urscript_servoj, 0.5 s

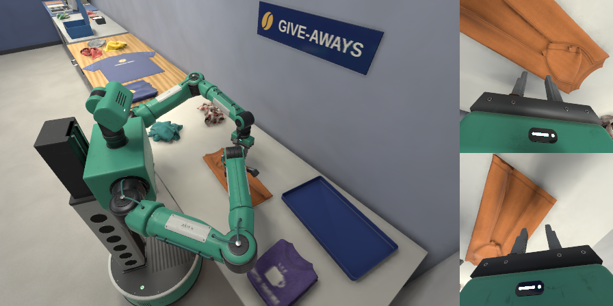R joints 94 43 -87 120 -88 93 -69, 492 -150 105, 6 1 -100, -55 -83 -4, 38. L joints 106 23 -103 93 108 -82 -76, 585 53 108, -6 -2 -100, -60 80 2, 38. Torso joints 507. Base. Camera 270 -779 950, 21 70 -69, 96 -29 0
servoj([1.6383, 0.7468, -1.5111, 2.0978, -1.5353, 1.6154, -1.2001]) # right
rq_move(167) # right
servoj([1.8435, 0.4025, -1.8064, 1.6237, 1.8767, -1.4394, -1.3295]) # left
rq_move(166) # left
set_torso([0.507])
set_base([0.000, 0.000, 0.0000])

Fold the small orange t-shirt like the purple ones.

servoj([1.6126, 0.8417, -1.5094, 2.1428, -1.5879, 1.5884, -1.5995]) # right
servoj([1.7793, 0.1770, -1.7715, 1.3433, 1.9009, -1.4747, -1.5357]) # left
set_base([0.000, 0.000, -0.0005])
